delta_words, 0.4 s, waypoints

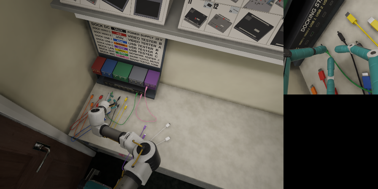R -202 1026 503, 13 70 70, -12 72 -69, 20, tips 0 -16 199, 14 8 199, -14 8 199. Base. Camera 1097, 1 88 47, 100 -1 0

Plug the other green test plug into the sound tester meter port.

R left 42 down 8 away 3 tipnear 1 ccw 1 open 1t500500500i500500500m500500500 B500500500
